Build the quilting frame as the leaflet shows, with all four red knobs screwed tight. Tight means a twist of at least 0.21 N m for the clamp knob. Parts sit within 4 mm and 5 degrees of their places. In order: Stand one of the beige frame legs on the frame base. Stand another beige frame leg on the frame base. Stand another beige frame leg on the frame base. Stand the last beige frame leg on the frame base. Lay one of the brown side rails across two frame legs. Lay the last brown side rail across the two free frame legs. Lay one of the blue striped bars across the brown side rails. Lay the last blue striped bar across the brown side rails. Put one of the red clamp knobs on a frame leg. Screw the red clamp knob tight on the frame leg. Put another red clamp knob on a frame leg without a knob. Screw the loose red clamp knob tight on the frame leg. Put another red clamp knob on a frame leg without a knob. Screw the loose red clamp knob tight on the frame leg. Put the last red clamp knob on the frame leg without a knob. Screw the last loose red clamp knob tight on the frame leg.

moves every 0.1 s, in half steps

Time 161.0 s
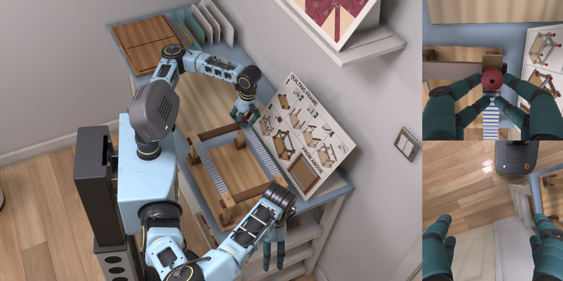C550 R545781395500600500489500599112t519434631i519566631m481566631r481434631e493725338 L539813539500600500595500531025t519520631i519478631m481489628r481510628e472769575

L474498499500642500500t500497499i500505499m500496501r500503501
L482498500500602500500t500499499i500502499m500500501r500500501
Lt501501500i500499500m500502499r500498499
Lt500503500i500497500m500500499r500501499
L498498498500504500500t500505500i500495500m500496500r500504500
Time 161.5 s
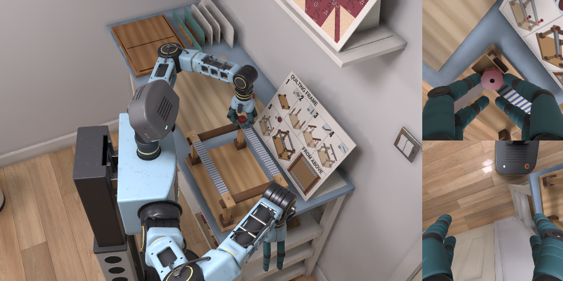C550 R545781395500600500489500599112t519434631i519566631m481566631r481434631e493725338 L536813539500600499594500466029t519522631i519476631m481487629r481512628e469768576

Lt500510500i500491500m500487502r500514502
Lt500506500i500495500m500486502r500514502
L498500500r500512502
Lm500493501r500507501
Li500501500r500504501
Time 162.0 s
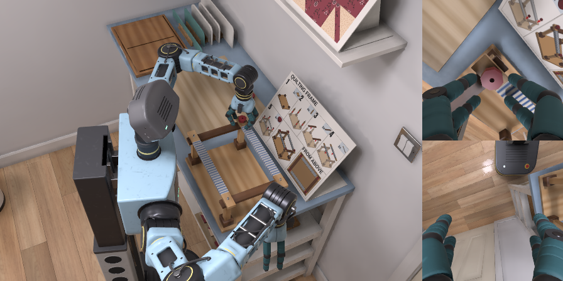C550 R545781395500600500489500599112t519434631i519566631m481566631r481434631e493725338 L536813539500600499594500465043t519529631i519470631m481473630r481527631e469769576

L498498500500492500500
L504498498500452500500
L512498497500404500500m500499500r500501500
L520500500500368500500
L522500502500354500500e523502496
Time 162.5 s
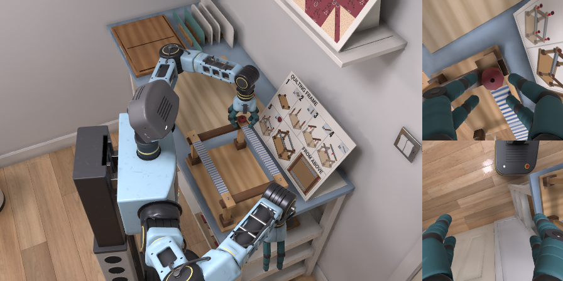C550 R545781395500600500489500599112t519434631i519566631m481566631r481434631e493725339 L538813539500600499600500508042t519529631i519471631m481471631r481529631e471769576

L519500508500352500500
L517498512500350500500
L512498517500350500500
L510498519500350500500
L506498521500352500500
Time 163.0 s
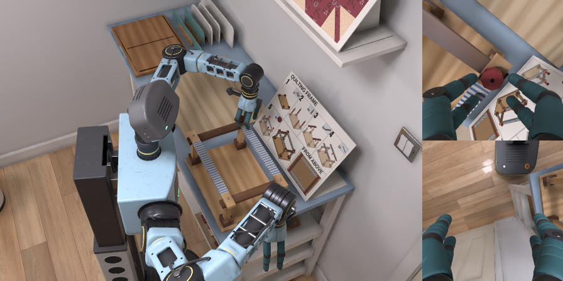C550 R545781395500600500489500599112t519434631i519566631m481566631r481434631e493725339 L542813541500600500539500592042t519529631i519471631m481471631r481529631e473770575

L502498522500352500500
L495500524500350500500
L490500521500350500500
L484500518500350500500
L480498516500352500500
